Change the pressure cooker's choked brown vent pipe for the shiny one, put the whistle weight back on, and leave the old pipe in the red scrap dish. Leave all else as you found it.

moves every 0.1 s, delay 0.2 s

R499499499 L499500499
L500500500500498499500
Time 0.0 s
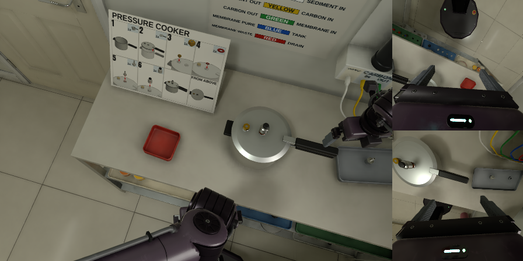C570 R600701316500600500599500511110e620612246 L505688261500600500401500489110e443583224

L502501502500496498497e498505511
L505504506499493497500
L507506509499490496494
L508508511499487494500
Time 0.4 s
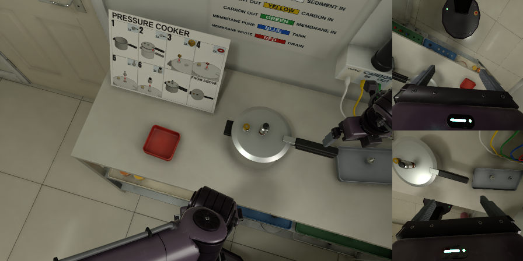C570 R600701316500600500599500511110e620612246 L506689263503600499401502483107e442585228

L509508513498485493497
L509509514498484493500
L510509515499484493497
R499499498 L510509515499484493500
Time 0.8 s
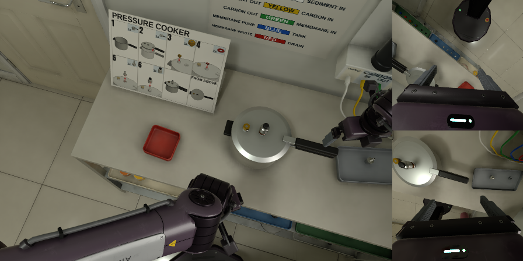C570 R600701317500600500599500511110e620612246 L510693269512599498408511462101e440589236

L511508515498484493497
L511508515498484493500
L512507515499484493497
L512508515499484493500
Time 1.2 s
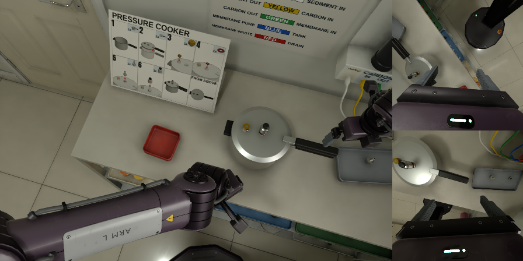C570 R600701316500600500599500511110e620612246 L515697277523597500422518440095e438595243

L511508516499484492497
L511508516499484493500
L511508516498484493496
L511508516498484493500
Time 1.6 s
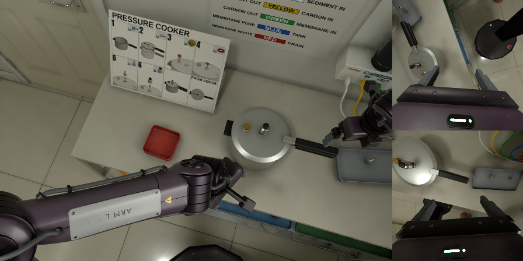C570 R600701316500600500599500511110e620612246 L521701284532594505442524422089e436602249

L510508516499483493500
L510508515499484493500
L510508516499484493495
L510509516499484493500
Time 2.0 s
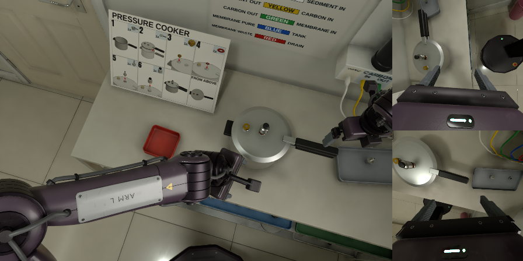C570 R600701317500600500599500511110e620612246 L526705292540591512466527410085e436608254

L509509516498484492496e503515510
L509509516498484492500
L509508517499483493500
L510507516499484493500
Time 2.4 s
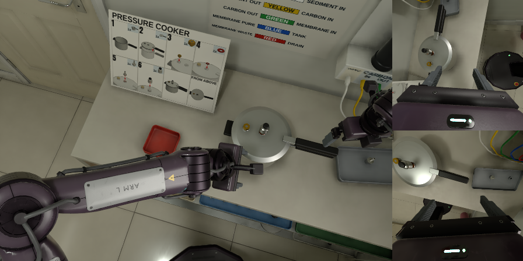C570 R600701316500600500599500511110e620612246 L530710300546586520492526404076e436615258

L509507516499484493494
L509508517498484493500
L510508517498484493500
L510508516499484493500
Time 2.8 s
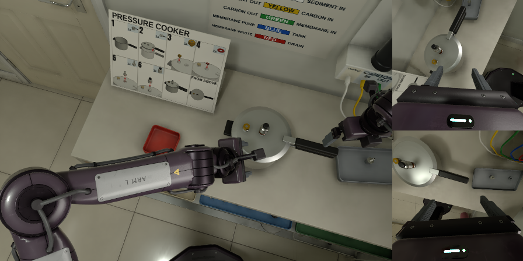C570 R600701316500600500599500511110e620612246 L535713308549582530519523405070e438621263

L509508516499484493494
L509508516498484493500
L510507516498484493497
L510507516499483493500
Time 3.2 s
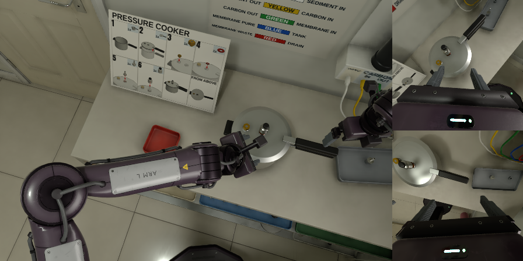C570 R600701317500600500599500511110e620612246 L539718316548578540544517412064e442629266

L509508516499483493497
L508508515499484493500
L507507515499484493500
L507507514499485493500
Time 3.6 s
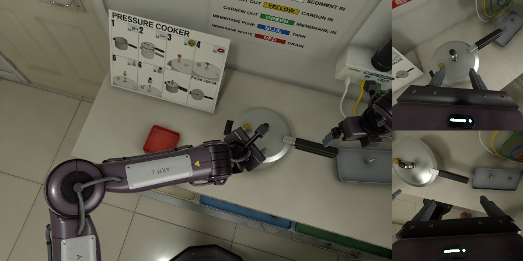C570 R600701317500600500599500511110e620612246 L544721324545574550567510426058e447636269

L506507513499487494497e516513503
L505506510499489496500
L504504507499492497500
L502501504500496498500
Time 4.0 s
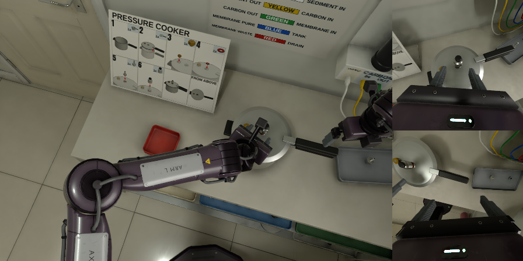C570 R600701317500600500599500511110e620612246 L547725330540571557581502441055e453642271

L500499501
hold
hold
hold
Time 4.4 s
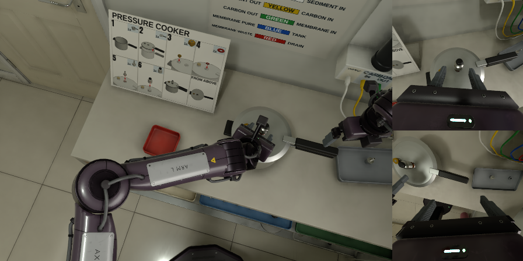C570 R600701317500600500599500511110e620612246 L547725332539571559583500444055e454643271

hold
L499499498
L498498498
L498498498
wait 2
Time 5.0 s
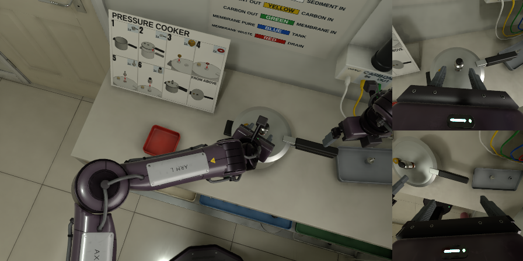C570 R600701317500600500599500511110e620612246 L547725332539571559583501444055e454643271

hold
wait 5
L502503502500499499497
L504507505500499499494
L505509506500500500500
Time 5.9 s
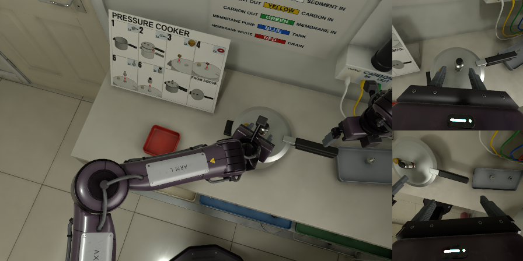C570 R600701316500600500599500511110e620612246 L548726332539570559583500445055e454644271

L505509506500500500491
L505509505
L505509505500500500497
L506509505
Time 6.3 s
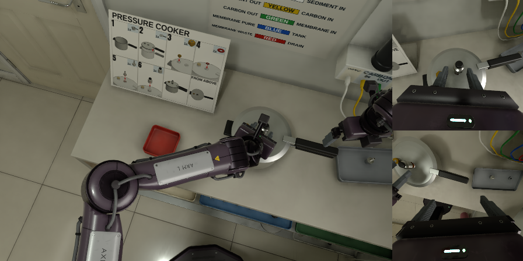C570 R600701317500600500599500511110e620612246 L550730336539571559583500445045e458648271

L505508505
L503504502
hold
hold
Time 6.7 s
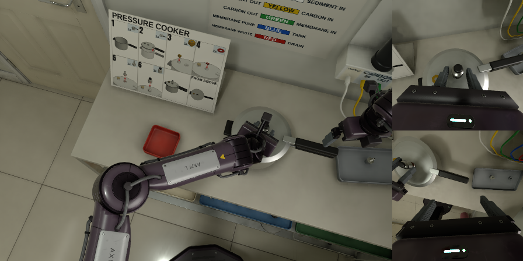C570 R600701317500600500599500511110e620612246 L553734338539571559583500445042e462651271

hold
L499499499
hold
L499499499500500500492
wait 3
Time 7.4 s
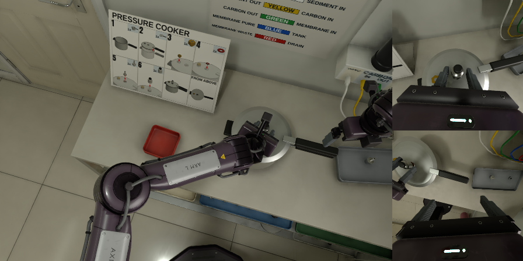C570 R600701317500600500599500511110e620612246 L553734338539571559583500445042e462651271

L499499498500500500492
hold
L499499499500500500492
hold
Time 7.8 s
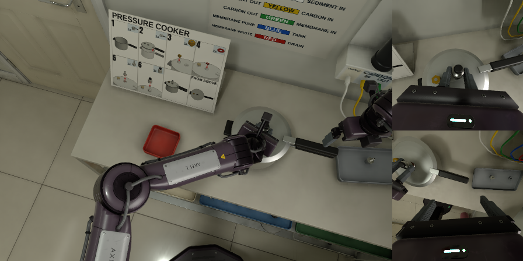C570 R600701316500600500599500511110e620612246 L553734338539571559583500445028e462651271

L499499499500500500492
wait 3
L499498498
L499497499
L499494499
L499492499
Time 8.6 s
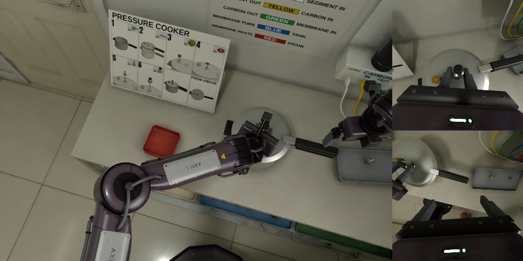C570 R600701317500600500599500511110e620612246 L553734338539571559583500445028e462650271

L499492499
L498491499
L498491498
L499491498
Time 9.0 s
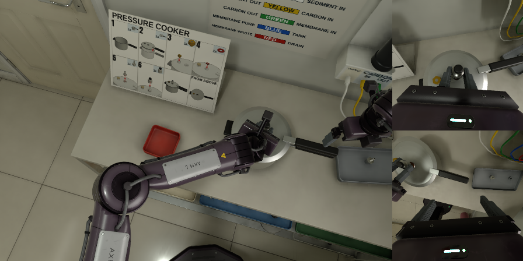C570 R600701316500600500599500511110e620612246 L553731338539571559583500445028e461649271

L499491499
L499491499
L499492499
L499493499
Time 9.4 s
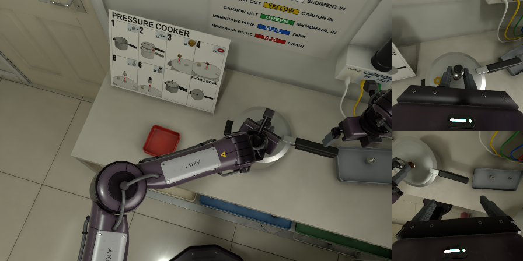C570 R600701317500600500599500511110e620612246 L553728338539571559583500445028e461647271

L498494498
L498496498
L499497498
hold
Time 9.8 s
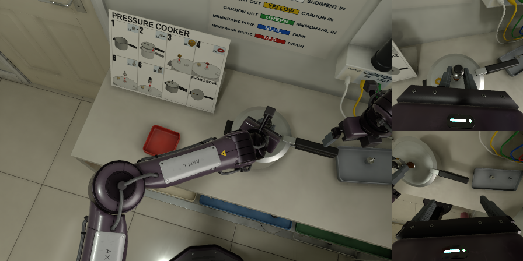C570 R600701317500600500599500511110e620612246 L552725338539571559583500445028e460646271

hold
hold
L496499494501500499500
L493498489502500498500
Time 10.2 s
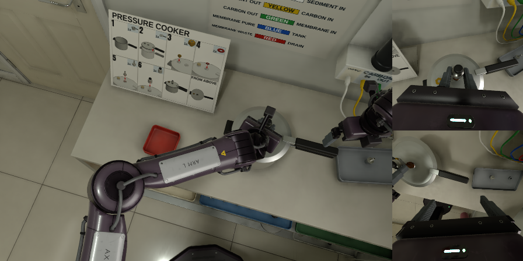C570 R600701317500600500599500511110e620612246 L553725338539571559583500445028e460646271

L489496485503500497500
L486496481504500497500
L483498477505500497500
L482500475506500497500
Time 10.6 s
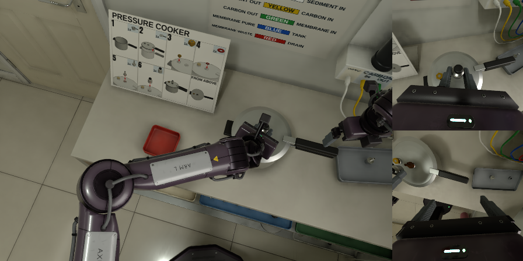C570 R600701317500600500599500511110e620612246 L549724332542567562583499445028e453644271

L482504475506500496500e481498498
L483508475506500495500
L483511475506500495500
L483513474506500496500
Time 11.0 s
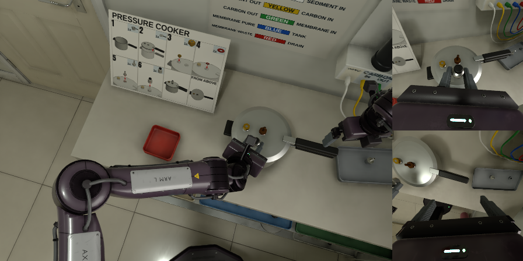C570 R600701316500600500599500511110e620612246 L542726321545559567583500445028e444643270

L483514475506500496500
L483514476506501495500e496508499
L485512479506501495500e496511500
L486510482505500496500e499513499
